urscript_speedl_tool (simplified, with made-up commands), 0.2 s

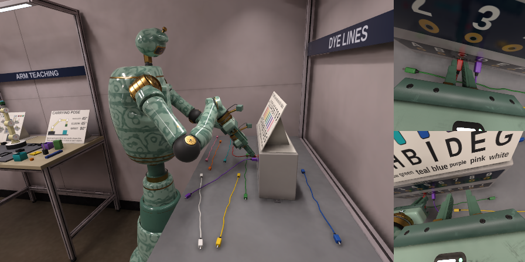R 190 319 882, 61 78 -10, -17 1 -98, 30. L 267 459 1053, 59 80 -13, -23 1 -97, 13. Base. Camera 528, -2 28 96, 100 8 0

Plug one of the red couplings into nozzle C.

right: speedl(in_tool([0.000, 0.000, 0.000, 0.00, 0.00, 0.00]), a=5)
right: rq_move(186)
left: speedl(in_tool([0.020, 0.003, 0.014, 0.00, 0.00, 0.00]), a=5)
left: rq_move(255)
set_base([0.000, 0.000, 0.00])
